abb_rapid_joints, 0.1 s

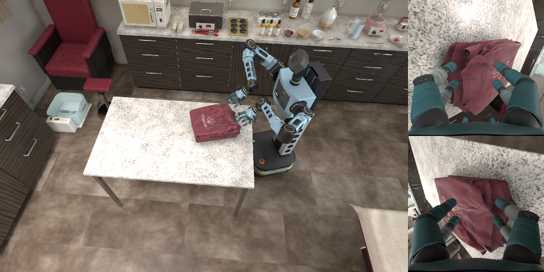R joints 124 36 -117 133 -116 73 103, 462 -91 137, 66 0 -75, -75 0 -66, 66, tips 19 -41 131, 19 41 131, -19 41 131, -19 -41 131. L joints 111 42 -104 137 -121 83 99, 447 97 137, 67 -1 -75, 75 0 67, 66, tips 19 41 131, 19 -41 131, -19 -41 131, -19 41 131. Torso joints 594. Base. Camera 949 1094 1540, -13 -55 -83, -98 21 1
T_ROB_R: MoveAbsJ [124.4,35.6,-116.6,133.0,-116.3,72.6,102.8], vmax, fine, tool0;
T_ROB_R: g_MoveTo 65.7;
T_ROB_R: Set_thumb [18.6,-41.1,131.1];
T_ROB_R: Set_index [18.6,40.8,130.8];
T_ROB_R: Set_middle [-18.6,40.6,131.1];
T_ROB_R: Set_ring [-18.6,-40.8,131.3];
T_ROB_L: MoveAbsJ [111.1,41.9,-104.2,136.8,-121.2,82.7,98.8], vmax, fine, tool0;
T_ROB_L: g_MoveTo 65.6;
T_ROB_L: Set_thumb [18.6,41.1,131.2];
T_ROB_L: Set_index [18.6,-40.7,130.9];
T_ROB_L: Set_middle [-18.6,-40.8,130.9];
T_ROB_L: Set_ring [-18.6,40.9,131.3];
Set_torso [593.9];
Set_base [0.0,0.0,0.0];

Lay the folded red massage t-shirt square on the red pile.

T_ROB_R: MoveAbsJ [126.4,36.8,-113.1,129.6,-106.2,72.9,95.2], vmax, fine, tool0;
T_ROB_R: g_MoveTo 72.7;
T_ROB_R: Set_thumb [18.6,-44.7,131.1];
T_ROB_R: Set_index [18.6,44.3,130.8];
T_ROB_R: Set_middle [-18.6,44.2,131.1];
T_ROB_R: Set_ring [-18.6,-44.3,131.3];
T_ROB_L: MoveAbsJ [113.1,42.4,-100.0,132.8,-111.0,82.9,92.6], vmax, fine, tool0;
T_ROB_L: g_MoveTo 72.5;
T_ROB_L: Set_thumb [18.6,44.5,131.2];
T_ROB_L: Set_index [18.6,-44.3,130.9];
T_ROB_L: Set_middle [-18.6,-44.2,130.9];
T_ROB_L: Set_ring [-18.6,44.3,131.3];
Set_base [-0.2,0.1,0.0];
